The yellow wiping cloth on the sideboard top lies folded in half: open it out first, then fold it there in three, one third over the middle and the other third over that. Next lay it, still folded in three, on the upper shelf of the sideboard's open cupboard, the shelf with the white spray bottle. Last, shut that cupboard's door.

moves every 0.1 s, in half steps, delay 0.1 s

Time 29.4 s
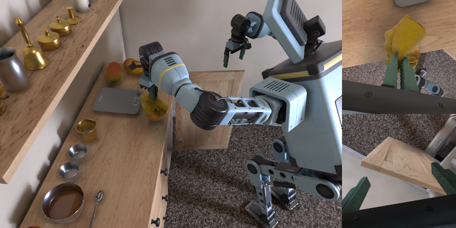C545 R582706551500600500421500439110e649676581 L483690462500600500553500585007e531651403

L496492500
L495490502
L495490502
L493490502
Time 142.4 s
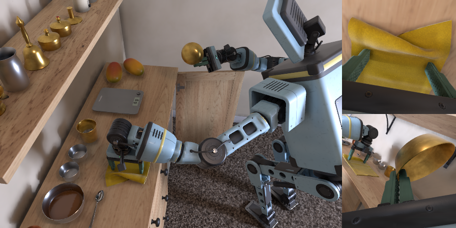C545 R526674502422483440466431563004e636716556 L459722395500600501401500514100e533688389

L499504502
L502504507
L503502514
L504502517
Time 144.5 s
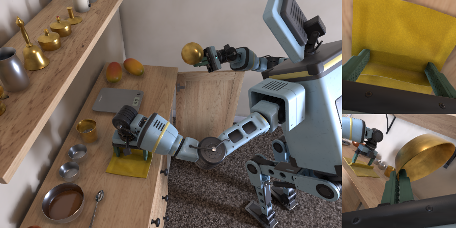C545 R526674502422483440466430563004e636716556 L462722410500600500401500514100e533688389

L498482499
L498476499
L500472500
L500470506
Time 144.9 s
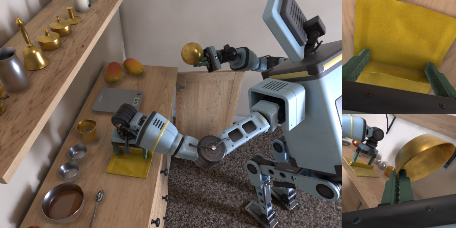C545 R526674502422483440466431563004e636716556 L461719410500600500401500514100e532686390

L500468517
L502474529
L504482540
L506494552
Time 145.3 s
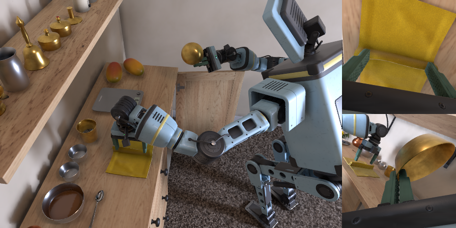C545 R526674502422483440466431563004e636716556 L462713413500600500401500514100e531682391

L506500558
L507504559
L508504557
L505506547
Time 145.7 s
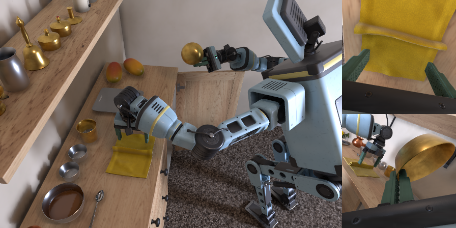C545 R526674502422483440466431563004e636716556 L463712427500600500401500514100e530676394

L505510536
L504518527
L502522522
L501522515
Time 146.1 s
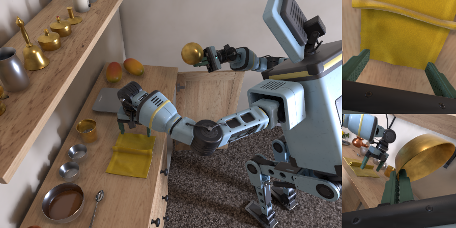C545 R526674502422483440466431563004e636716556 L464715434500600500401500514100e529674395

L501520509
L502518505
L503516503
L502512501
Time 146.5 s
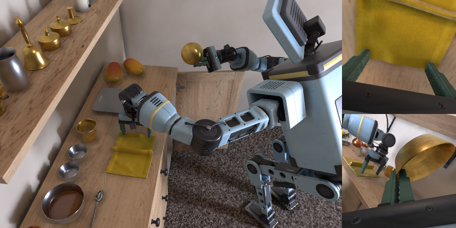C545 R526674502422483440466430563004e636716556 L465719436500600500401500514100e529675395

L500512500
L500510500
L502508501
L502506505
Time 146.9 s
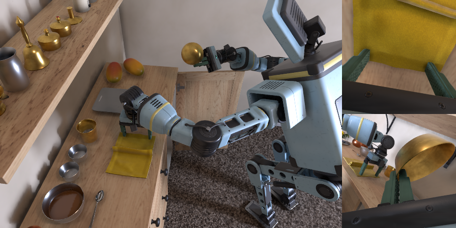C545 R526674502422483440466431563004e636716556 L465722437500600500401500514100e529676395

L500504511
L501502515
L502502518
L502502522
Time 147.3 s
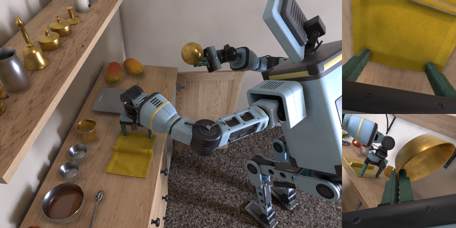C545 R526674502422483440466431563004e636716556 L465722439500600500401500514100e529674396

L503502525
L503502525
L503502525
L505504526
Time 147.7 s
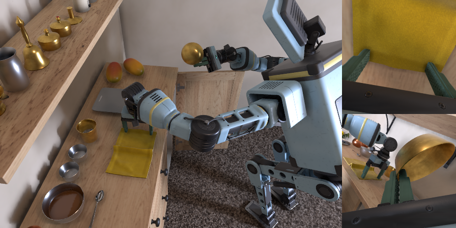C545 R526674502422483440466431563004e636716556 L466722443500600500401500514100e528672398

L505504526
L503502525
L502502522
L502502518
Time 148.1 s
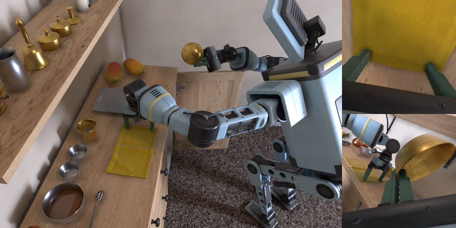C545 R526674502422483440466430563004e636716556 L467722449500600500401500514100e527669401

L501502513
L501502509
hold
hold
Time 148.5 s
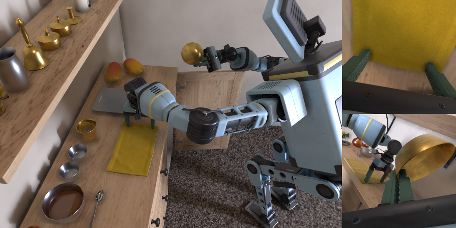C545 R526674502422483440466430563004e636716556 L467722452500600500401500514100e526667402

hold
L500492500500498500500
L500480500
L500474500500496500500e500500500
L500476500500494500500
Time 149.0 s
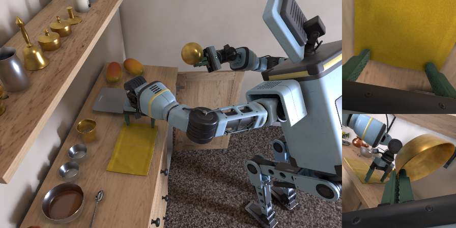C545 R526674502422483440466430563004e636716556 L467719452500600500401500513100e526667403

L501488498500494500500
hold
hold
L500492500500486500460
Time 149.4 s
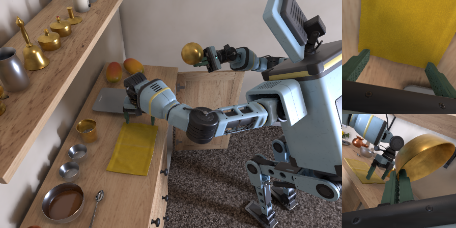C545 R526674502422483440466431563004e636716556 L467717452500600500400500509100e526667402

L500484500500472500460
L500480500500468500460
L500480500500466500460
L500482500500466500460
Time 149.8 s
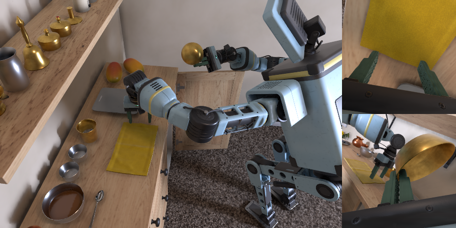C545 R526674502422483440466431563004e636716556 L467714452500600500400500493064e526666403

L500484500500468500473
L500486500500466500500
L500488500500466500500
L500490500500466500500
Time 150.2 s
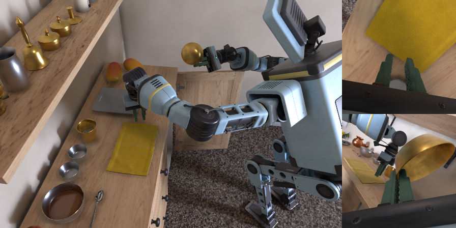C545 R526674502422483440466431563004e636716556 L467710452500600500405500468023e526664403

L500490500500468500500
L501494498500468500500
L501498498500466500500
L501500498500466500500
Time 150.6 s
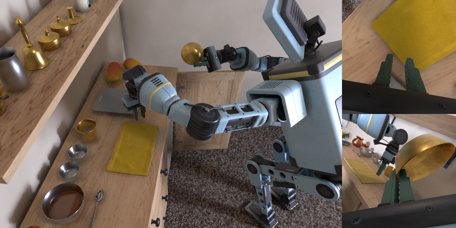C545 R526674502422483440466431563004e636716556 L467708451500600500418500442023e527663403

L500500500500468500500
L500502500500468500500
L500502500500466500500
L500502500501466498500
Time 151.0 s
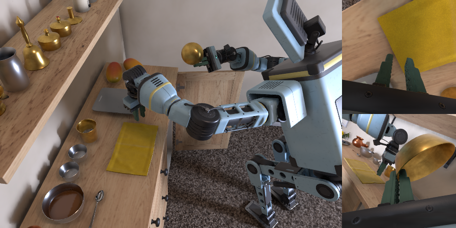C545 R526674502422483440466431563004e636716556 L467709451499600500433500426023e527663403

L502502501501466498500
L502504501500468500500
L500506500500468500500
L500506500500466500500
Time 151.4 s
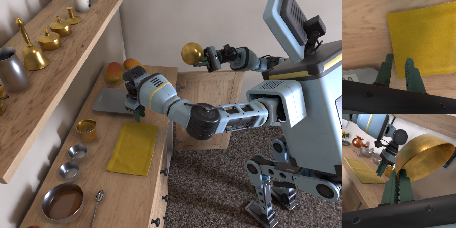C545 R526674502422483440466431563004e636716556 L467709451500600500454500411023e527663403

L500508500500466500500
L500510500500468500500
L501510503500470500500
L501506503500480500500
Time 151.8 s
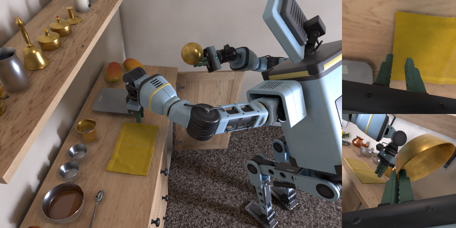C545 R526674502422483440466431563004e636716556 L467711451500600500478500402023e527664403

hold
hold
L497510497
L496522494
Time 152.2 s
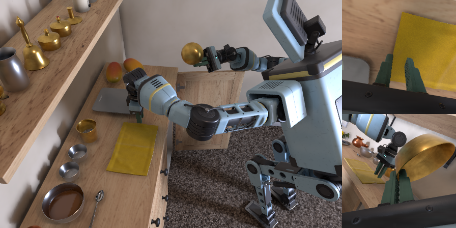C545 R526674502422483440466431563004e636716556 L467712452500600500487500401023e527664403

L496530494
L497528497
L499526497
L501524498
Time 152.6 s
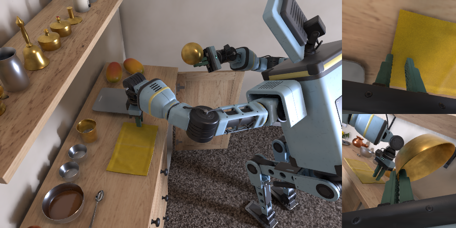C545 R526674502422483440466431563004e636716556 L467717451500600500487500401023e527666402

L501520498
L500514500
L500510500
L500506500
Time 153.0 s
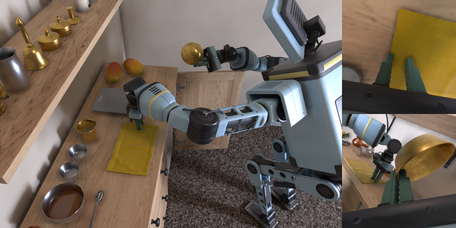C545 R526674502422483440466431563004e636716556 L467722450500600500487500401023e526667402

L500504500
hold
hold
L500504500500500500493
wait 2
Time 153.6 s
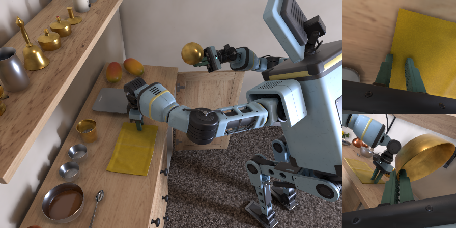C545 R526674502422483440466430563004e636716556 L467722450500600500487500401016e526667402

hold
hold
hold
L500504500500500500494
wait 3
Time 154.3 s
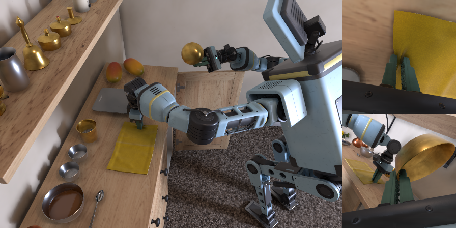C545 R526674502422483440466430563004e636716556 L467722451500600500487500401010e526667402

hold
hold
L500504500500500500497
hold
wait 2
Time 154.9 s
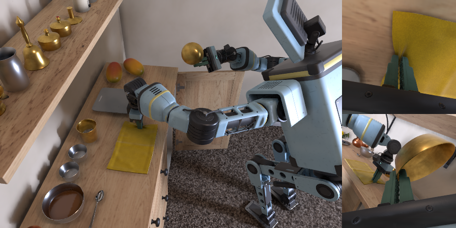C545 R526674502422483440466430563004e636716556 L467722451499600500487500401005e526667402

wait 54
L500500500501500498500
L500496500503500499500
L501492498507500498500
L501486498511500498500
L500484496516500498500
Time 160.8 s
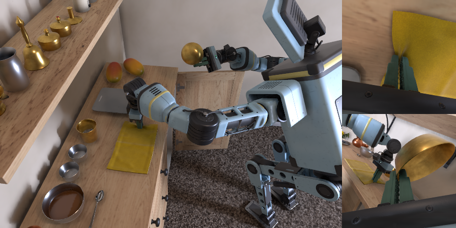C545 R526674502422483440466431563004e636716556 L467721450501600504486504401005e527668400

L498484495520500497500
L498484493525500497500
L498486493525500497500
L500492496516500498500
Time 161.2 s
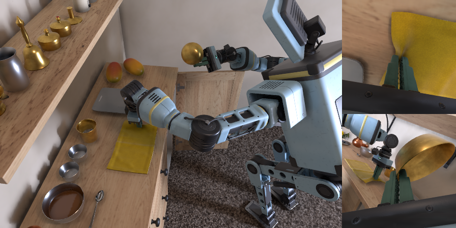C545 R526674502422483440466431563004e636716556 L466717449503598520487520403005e529674396

L500498500
hold
hold
hold
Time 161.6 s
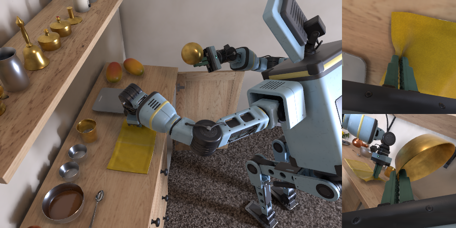C545 R526674502422483440466430563004e636716556 L466717449503597524487525404005e529675395

hold
L500494496507500498500
L500490489516500498500
L499488485522500498500
L498488482525500497500
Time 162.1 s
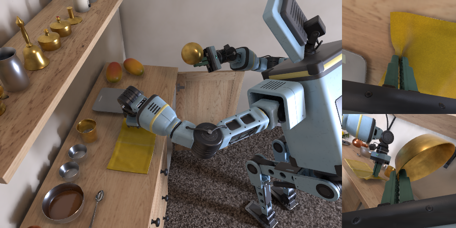C545 R526674502422483440466431563004e636716556 L466715447504595532487532406005e530677394

L497488480527500496500
L498490478527500496500
L499492476527500497500
L497492475529500498500
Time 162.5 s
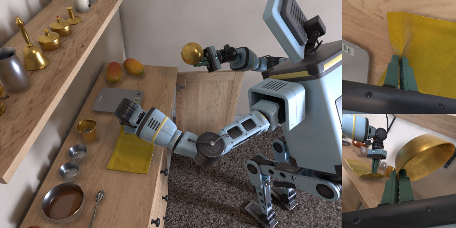C545 R526674502422483440466431563004e636716556 L466712442507585552488553416005e532686390

L497492475527500496500
L497492475526500495500
L495494474522500498500
L496496477518500498500
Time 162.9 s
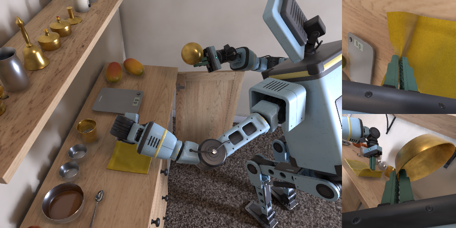C545 R526674502422483440466431563004e636716556 L465711436509573568490568428005e534691389

L498498489511500498500
L499500497
hold
hold
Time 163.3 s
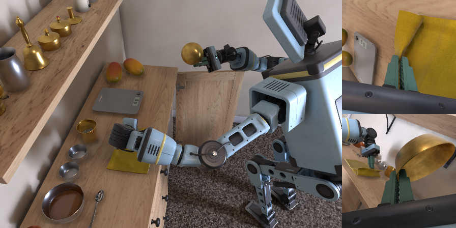C545 R526674502422483440466431563004e636716556 L464711435510569572491572431005e534691389

hold
hold
hold
hold
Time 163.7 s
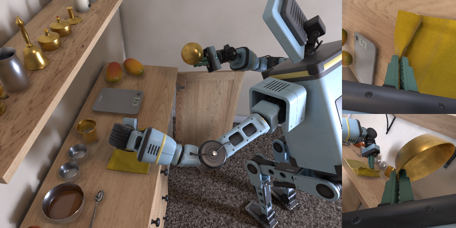C545 R526674502422483440466431563004e636716556 L464711435510569571491572431005e534691389

hold
hold
hold
hold
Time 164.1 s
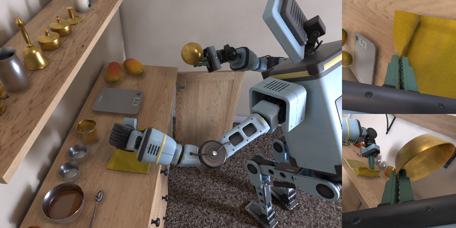C545 R526674502422483440466431563004e636716556 L464711435510569571491572431005e534691389

hold
hold
hold
hold
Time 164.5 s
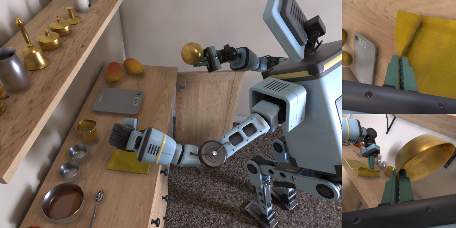C545 R526674502422483440466431563004e636716556 L464711435510569571491572431005e534691389

hold
hold
hold
hold
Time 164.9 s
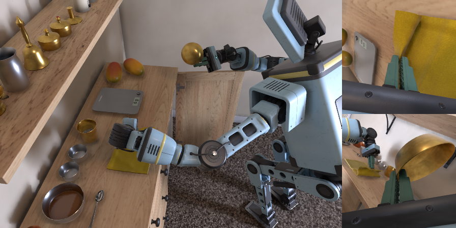C545 R526674502422483440466431563004e636716556 L464711435509569571491572431005e534691389

hold
hold
hold
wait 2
L498500493504500500500
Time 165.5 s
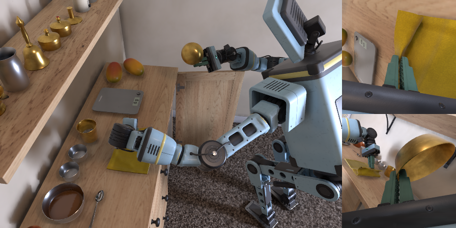C545 R526674502422483440466431563004e636716556 L464711435509569571491572431005e534691389

L498502484510500497500
L498504478513500499500
L499506476513500499500
L497506475513500499500
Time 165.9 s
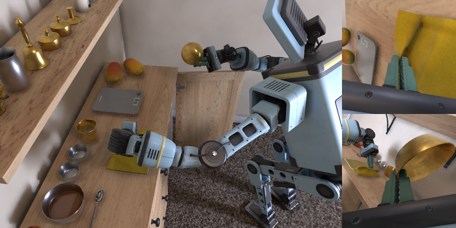C545 R526674502422483440466431563004e636716556 L464711431510564576491577437005e534692389

L497506475511500498500
L496508477510500497500
L496508477507500498500
L497510480504500500500
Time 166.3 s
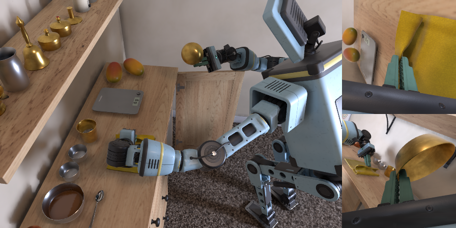C545 R526674502422483440466430563004e636716556 L463713427511558581493582443005e533692390

L496512481504500500500
L498512484
L499510487502500501500
L499504491
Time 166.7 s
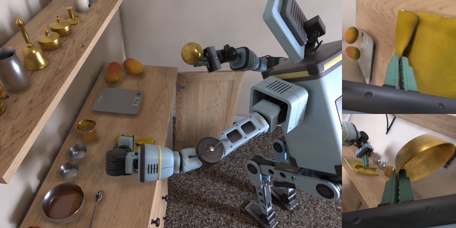C545 R526674502422483440466431563004e636716556 L463715422511555583493584446005e532690391

hold
hold
L500502500
hold
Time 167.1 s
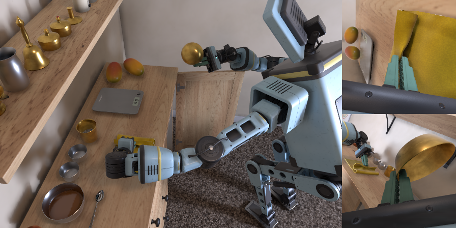C545 R526674502422483440466431563004e636716556 L462715421511554583492584446005e532689391

hold
hold
L500500500500500500518
hold
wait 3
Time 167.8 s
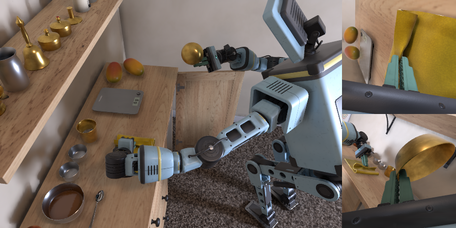C545 R526674502422483440466431563004e636716556 L462716421511555583492584446013e532689391

hold
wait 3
L501498498
L501496498498500499500
L500494494
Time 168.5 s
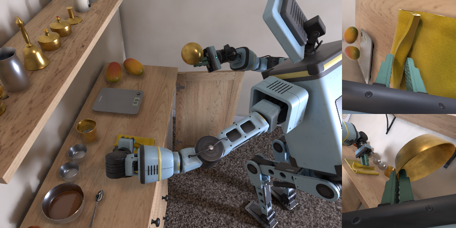C545 R526674502422483440466431563004e636716556 L462715421511554583492584446023e532689391

L499494491496500500500
L499492491496500500500
L499490491493500502500
L499488487487500501500
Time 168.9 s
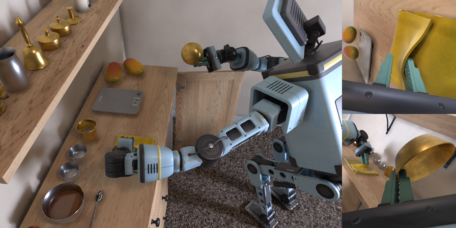C545 R526674502422483440466431563004e636716556 L462714419511557581492582443023e532687391

L498486484482500502500
L497484480478500502500
L496484477474500505500
L496486477473500504500
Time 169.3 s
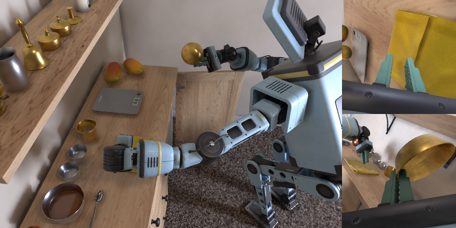C545 R526674502422483440466431563004e636716556 L462711416510567574491575434023e531683391

L499490476473500503500
L498492478473500503500
L496494477473500504500
L496496477473500504500
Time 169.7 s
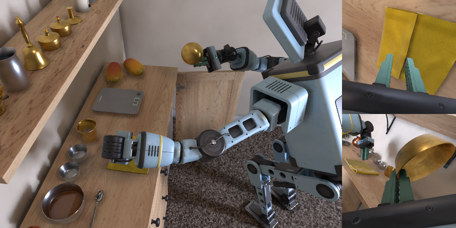C545 R526674502422483440466431563004e636716556 L461709411508580559490559420023e531681391

L496496477473500503500
L496496477473500503500
L496496477474502505500
L498498478475502503500
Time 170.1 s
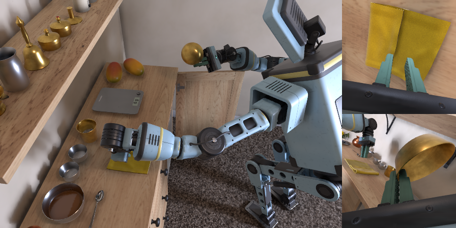C545 R526674502422483440466431563004e636716556 L460708405505592539488539409023e531678392

L497498480475500503500
L498500482477500504500
L499502487480500503500
L499504487480500501500
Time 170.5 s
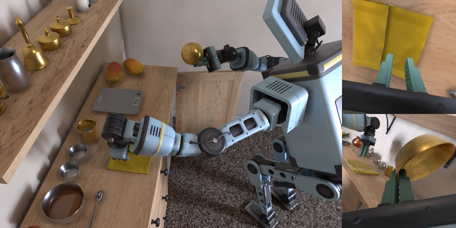C545 R526674502422483440466431563004e636716556 L460707401503597522486522404023e531679391

L498506489480500501500
L498508489481500504500
L500510489483500504500
L499510491484500502500
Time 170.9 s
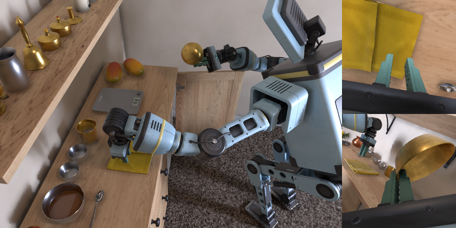C545 R526674502422483440466431563004e636716556 L459709398501600508486508401023e531681391

L498508493487500501500
L500504496
L501502498498500499500
hold
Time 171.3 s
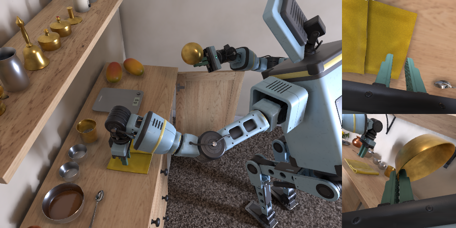C545 R526674502422483440466431563004e636716556 L459710397500600501486501401023e531682391

hold
L501514498
L500526496
L500532494
